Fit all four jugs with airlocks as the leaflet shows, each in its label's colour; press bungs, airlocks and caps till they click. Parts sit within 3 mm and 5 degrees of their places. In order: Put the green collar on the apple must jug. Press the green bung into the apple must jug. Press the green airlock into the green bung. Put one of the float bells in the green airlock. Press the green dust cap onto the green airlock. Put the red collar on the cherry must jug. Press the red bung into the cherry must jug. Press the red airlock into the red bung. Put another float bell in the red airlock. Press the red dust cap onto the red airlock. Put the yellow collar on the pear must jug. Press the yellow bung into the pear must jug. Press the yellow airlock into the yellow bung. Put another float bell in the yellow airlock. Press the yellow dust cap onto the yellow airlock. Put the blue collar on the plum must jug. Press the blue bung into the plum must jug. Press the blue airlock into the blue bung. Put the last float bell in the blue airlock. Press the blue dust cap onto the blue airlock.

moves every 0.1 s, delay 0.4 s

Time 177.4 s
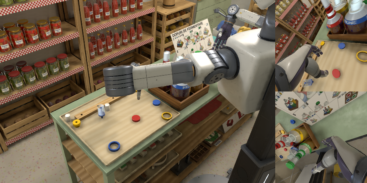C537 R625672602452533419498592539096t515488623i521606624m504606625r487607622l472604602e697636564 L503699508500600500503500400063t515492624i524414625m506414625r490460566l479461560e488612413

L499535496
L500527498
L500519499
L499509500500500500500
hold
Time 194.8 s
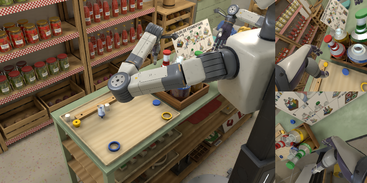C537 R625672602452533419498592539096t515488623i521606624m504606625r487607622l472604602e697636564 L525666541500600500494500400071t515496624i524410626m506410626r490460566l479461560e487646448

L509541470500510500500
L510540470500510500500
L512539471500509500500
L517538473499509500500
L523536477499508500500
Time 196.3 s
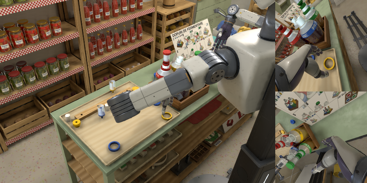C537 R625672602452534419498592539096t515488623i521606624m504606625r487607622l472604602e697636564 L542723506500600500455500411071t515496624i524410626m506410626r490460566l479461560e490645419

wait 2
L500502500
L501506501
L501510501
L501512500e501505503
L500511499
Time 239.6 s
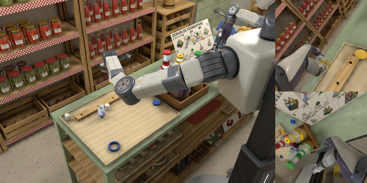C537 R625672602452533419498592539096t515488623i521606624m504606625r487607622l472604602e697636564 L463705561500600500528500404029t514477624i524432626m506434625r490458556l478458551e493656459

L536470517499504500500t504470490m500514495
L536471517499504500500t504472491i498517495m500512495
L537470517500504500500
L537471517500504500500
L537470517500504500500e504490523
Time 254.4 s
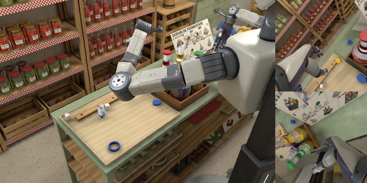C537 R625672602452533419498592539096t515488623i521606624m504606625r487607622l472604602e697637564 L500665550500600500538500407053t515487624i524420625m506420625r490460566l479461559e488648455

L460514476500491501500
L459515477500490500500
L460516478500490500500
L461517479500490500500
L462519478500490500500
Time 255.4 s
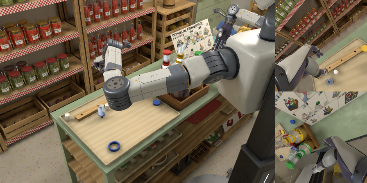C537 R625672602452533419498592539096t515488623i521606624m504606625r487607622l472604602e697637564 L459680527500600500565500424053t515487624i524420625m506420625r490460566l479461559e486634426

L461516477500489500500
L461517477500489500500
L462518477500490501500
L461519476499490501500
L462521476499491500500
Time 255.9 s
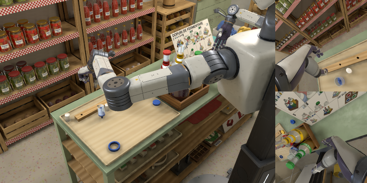C537 R625672602452533419498592539096t515488623i521606624m504606625r487607622l472604602e697637564 L439689516500600500577500436053t515487624i524420625m506420625r490460566l479461559e486632422

L463522479500493500500
L465524481500495501500
L472529484500497501500
L478534486e502517514
L487536491
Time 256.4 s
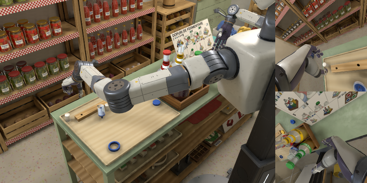C537 R625672602452533419498592539096t515488623i521606624m504606625r487607622l472604602e697637564 L420698504500600499587499450053t515487624i524420625m506420625r490460566l479461559e486636424

L494532496
L499527499
L500519500
L501510500
L501504500
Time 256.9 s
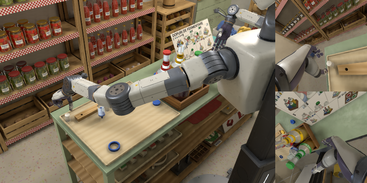C537 R625672602452534419499592539096t515488623i521606624m504606625r487607622l472604602e697637564 L408714498500600500588500453053t515487624i524420625m506420625r490460566l479461559e487645431

hold
hold
hold
L498503501
L496506502
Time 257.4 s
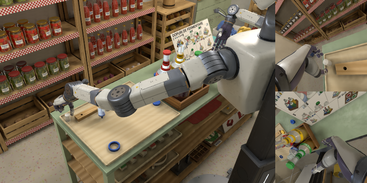C537 R625672602452533419498592539096t515488623i521606624m504606625r487607622l472604602e697637564 L408721498500600500588500453053t515487624i524420625m506420625r490460566l479461559e489649433

L496510503
L496512502
L498512501
L499510501
L500507500
L500505500
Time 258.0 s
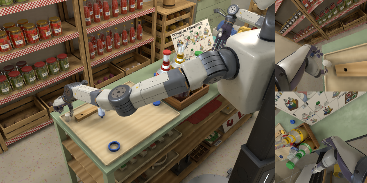C537 R625672602452533419498592539096t515488623i521606624m504606625r487607622l472604602e697637564 L407724499500600500588500453053t515487624i524420625m506420625r490460566l479461559e489651436

hold
hold
hold
Lt500495500i500505500m500505500
hold
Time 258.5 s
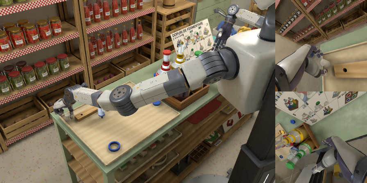C537 R625672602452533419498592539096t515488623i521606624m504606625r487607622l472604602e697637564 L407728499500600500588500453053t515487624i524420625m506420625r490460566l479461559e490654439

Li500505500m500505500
Lt500496500i500505500m500505500
Lt500496500i500505500m500505500
Li500506500m500505500
Lt500496500i500506500m500505500
Lt500496500i500506500m500505500
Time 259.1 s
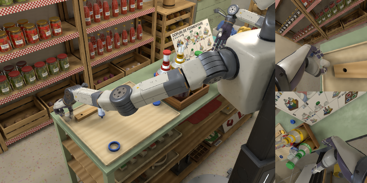C537 R625672602452533419498592539096t515488623i521606624m504606625r487607622l472604602e697637564 L407728499500600500589500453043t515483624i524425626m506425625r490460566l479461559e490654439

Lt500496500i500506500m500505500
Lt499496500i500506500m500505500
Lt499496500i500506500m500505500
Lt500495500i500506500m500505500
Lt500499500i500502500m500505500
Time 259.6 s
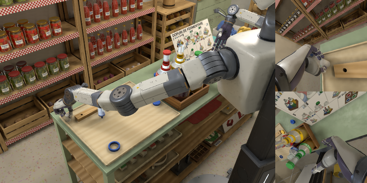C537 R625672602452533419498592539096t515488623i521606624m504606625r487607622l472604602e697637564 L407728499500600499589500453029t516477624i524434626m506433625r490460566l479461559e490654439

Lm500505500
Lm500505500
Lm500506500
Lt501494499i499504499m500501499
Lt501488498i499506498m500502498r500500498l500499498
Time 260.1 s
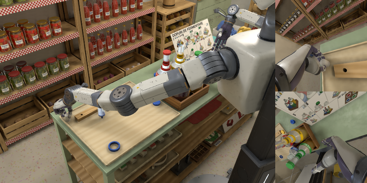C537 R625672602452533419498592539096t515488623i521606624m504606625r487607622l472604602e697637564 L407727499500600500589500453020t515474625i524439626m506440626r490460566l479461559e490654439

Lr500500497l501500497
Lm500503498l501499497
Lr500500497l501499497
Li499506498m500504498r500500497
L500497500l500500498
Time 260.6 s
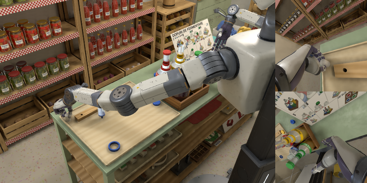C537 R625672602452533419498592539096t515488623i521606624m504606625r487607622l472604602e697637564 L407728499500600499589500453018t515474625i524440626m506442625r490460565l478461559e490654439

L501491500r500500497l500500498
L500481500t501490497l500500498
L500472500t501489497r500499497l500499498
L499463500i499506498r500499497l500499498
L500457501i499507498
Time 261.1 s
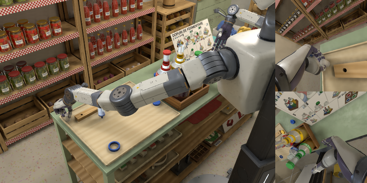C537 R625672602452533419498592539096t515488623i521606624m504606625r487607622l472604602e697637564 L407727499500600500589500454017t515473625i524440626m507442625r490460561l479460555e490654439

L502453502m499505498r500499498
L506454503500501500500l500499499
L513458507500503500500
L522466514500506500500t501488497r499498499
L530473520500508499500
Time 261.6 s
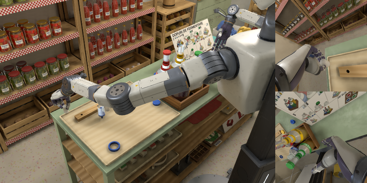C537 R625672602452533419498592539096t515488623i521606624m504606625r487607622l472604602e697637564 L407710499499600499589500454017t515473624i524440626m507442625r490459557l479459552e488646433

L536477524500508499500
L537479525500509499500e499485493
L538480525500509499500
L537480524500509499500
L537481524500509500500
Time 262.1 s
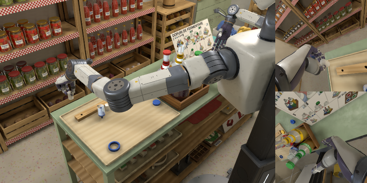C537 R625672602452533419498592539096t515488623i521606624m504606625r487607622l472604602e697637564 L417692505499600499584500446017t514473624i525440626m506442625r490457556l478458551e486636426

L537480524501509500500
L539480524501510499500
L540480524500510499500
L540480525500509499500
L540480526500509500500
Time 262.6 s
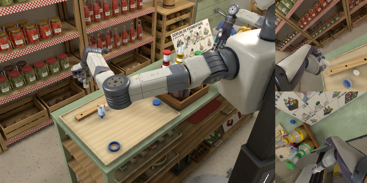C537 R625672602452533419498592539096t515488623i521606624m504606625r487607622l472604602e697637564 L436682517499600499575500434017t514473624i525440626m506442625r490457556l478458551e485631424

L539478526500509500500
L538479525500509500500t502488497i498508497
L538479525500509499500
L537481524500509499500
L538481524500509499500
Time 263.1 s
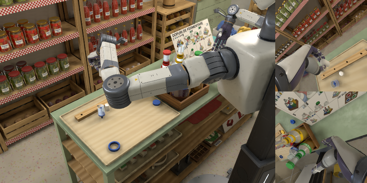C537 R625672602452533419498592539096t515488623i521606624m504606625r487607622l472604602e697637564 L456672529499600500564501423017t514473624i525440626m506442625r490457556l478458551e485634428

L539484525500509500500
L540487525500509500500
L541490526500509500500
L541490527500509500500
L541490527500509500500
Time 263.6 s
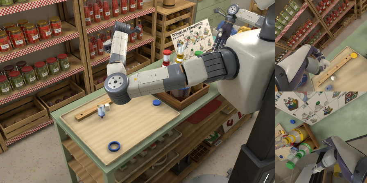C537 R625672602452534419498592539096t515488623i521606624m504606625r487607622l472604602e697637564 L475661541500600500551500414016t515473624i524440625m506442625r490457556l478458551e485639439

L541490527500508499500
L541489527500508499500
L542489526500509500500e510499537
L542489526500509500500
L542490526500508500500
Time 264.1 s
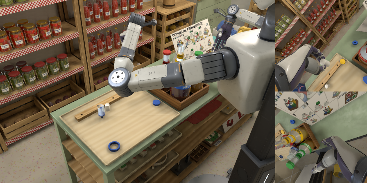C537 R625672602452534419498592539096t515488623i521606624m504606625r487607622l472604602e697637564 L496656554499600500537500407016t515473624i524440625m506443625r490457556l478458551e487644456

L542491527500508500500
L541491526500508500500
L542493525500508500500
L543496523501507500500
L544498520501506500500
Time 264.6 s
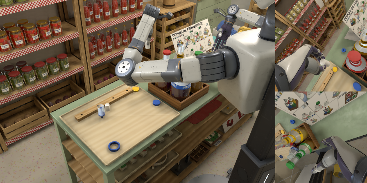C537 R625672602452533419498592539096t515488623i521606624m504606625r487607622l472604602e697636564 L518651567500600500523500403016t515473624i524440625m506443625r490457556l478458551e493644476

L546500518501505500500
L548501518501505500500
L547502518501505500500e522497526
L545503518501504500500
L543506519501503500500
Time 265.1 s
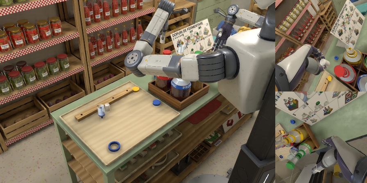C537 R625672602452533419498592539096t515488623i521606624m504606625r487607622l472604602e697636564 L540648578500600500511501401016t515473624i524440625m506443625r490457556l478458551e503644492

L535511517
L523516513
L512519507
L504518502
L501513500
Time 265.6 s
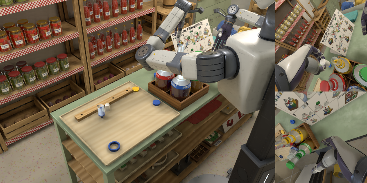C537 R625672602452534419498592539096t515488623i521606624m504606625r487607622l472604602e697636564 L563650587499600502504502400016t515473624i524440625m506443625r490457556l478458551e515643505

hold
hold
hold
hold
hold
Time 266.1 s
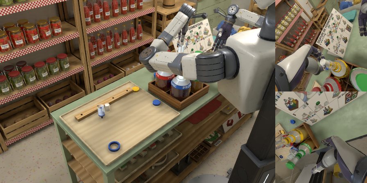C537 R625672602452534419498592539096t515488623i521606624m504606625r487607622l472604602e697636564 L567658589500600502504502400016t515473624i524440625m506443625r490457556l478458551e520647507

hold
L501502500
L501503500
L501505500
L500506500t501488497m500503499
L500507500
L500506500
L500506500
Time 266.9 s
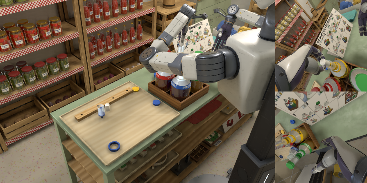C537 R625672602452533419498592539096t515488623i521606624m504606625r487607622l472604602e697636564 L568659589500600502504502400016t515473624i524440625m506443625r490457556l478458551e520647507

L500506500
L500505499
L500505499
L500506500
L500506500
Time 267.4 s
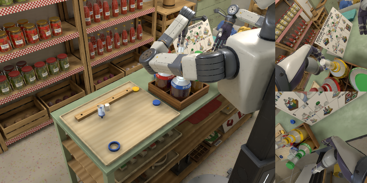C537 R625672602452533419498592539096t515488623i521606624m504606625r487607622l472604602e697636564 L568662589500600502504502400016t514472624i524440625m506442625r490457556l478458551e520649506

L500505500
L500504500
L500503500
hold
hold
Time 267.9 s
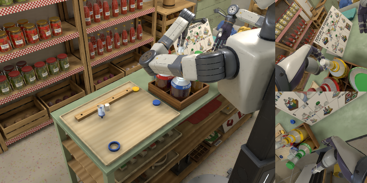C537 R625672602452533419498592539096t515488623i521606624m504606625r487607622l472604602e697636564 L568664589500600502504502400016t514472624i524440625m506442625r490457556l478458551e520651505

hold
Lt501494499i499504499m500502499
Lt500501500i500501500m500501500
Lt500502500i500498500m500498500
Lt500504500i500496500m500495500
Lt500509500i500487500m500484500r500501502l500501501
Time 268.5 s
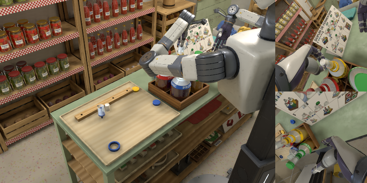C537 R625672602452533419498592539096t515488623i521606624m504606625r487607622l472604602e697636564 L568666589500600502504502400016t514472624i524440625m506442625r490457556l478458551e520651505

Lt501519500i500478500m500476500r501503503l501503503
Lt501513500i500482500r500501505l500501504
Lt501507500m500489500r500501503l500501503
Lr500499505l500501506
Lr500501505
